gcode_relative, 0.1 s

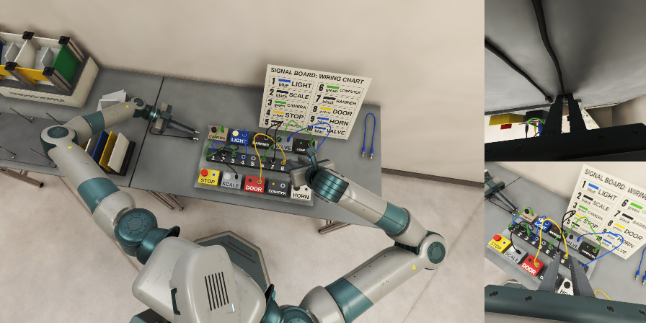R 529 -52 270, 41 41 -82, 70 -71 0, 24. L 536 446 17, 29 -77 -57, 94 35 0, 13. Base. Camera 150 -53 1157, 30 17 -94, 49 -87 0

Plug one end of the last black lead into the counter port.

T1 G91 G1 X0.0 Y0.0 Z0.0 A0.0 B0.0 C0.0 S24.9
T2 G91 G1 X0.0 Y0.0 Z4.0 A0.0 B0.0 C0.0 S0.0
